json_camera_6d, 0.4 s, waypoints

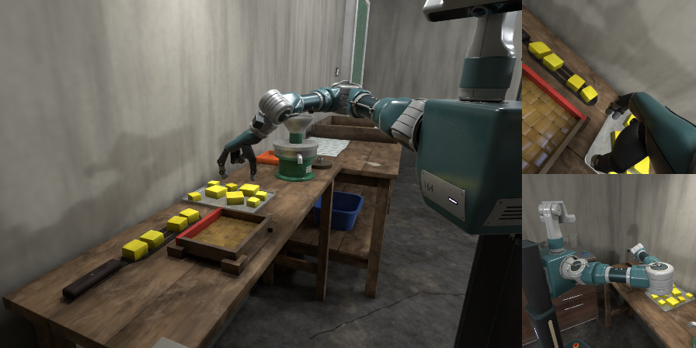R -65 4 910, 0 95 30, -96 -9 27, 69, tips 15 5 125, 24 89 126, 6 88 125, -10 40 66, -21 39 60. Base. Camera 418, 0 -95 -30
{"arm": {"position": [-0.065, 0.004, 0.910], "rotation": [-0.285, 0.287, -0.915, -0.958, -0.089, 0.271], "gripper": 0.069, "thumb": [0.015, 0.005, 0.125], "index": [0.024, 0.089, 0.126], "middle": [0.006, 0.088, 0.125], "ring": [-0.010, 0.040, 0.066], "little": [-0.021, 0.039, 0.060]}, "base": [0.000, 0.000, 0.000]}

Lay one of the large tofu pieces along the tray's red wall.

{"arm": {"position": [-0.047, 0.006, 1.054], "rotation": [-0.349, 0.281, -0.894, -0.937, -0.111, 0.331], "gripper": 0.068, "thumb": [0.015, 0.004, 0.125], "index": [0.024, 0.088, 0.126], "middle": [0.006, 0.089, 0.125], "ring": [-0.010, 0.041, 0.066], "little": [-0.021, 0.039, 0.060]}, "base": [0.000, 0.000, 0.000]}
